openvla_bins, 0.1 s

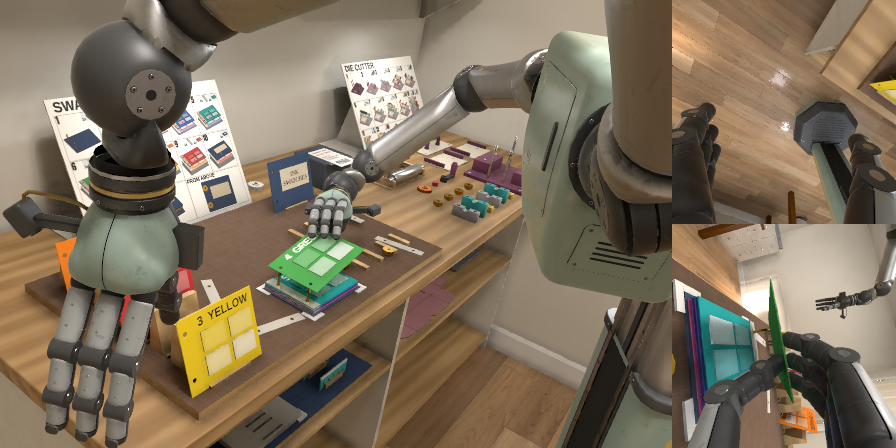R -21 23 1140, -14 44 -89, 1 -90 -45, 0, tips 0 -8 144, 23 7 147, 0 8 147, -23 6 146. L -170 112 507, -14 89 43, 16 -41 90, 126, tips 0 76 145, 23 -74 147, 0 -74 147, -23 -74 147. Base. Camera 610, 14 -89 -43

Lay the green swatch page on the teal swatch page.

128 130 129 128 128 128 0 128 128 128 128 128 128 128 128 128 128 128 128 128 128 128 128 128 128 255 128 128 128 128 128 128 128 128 128 128 128 128 128 128 128
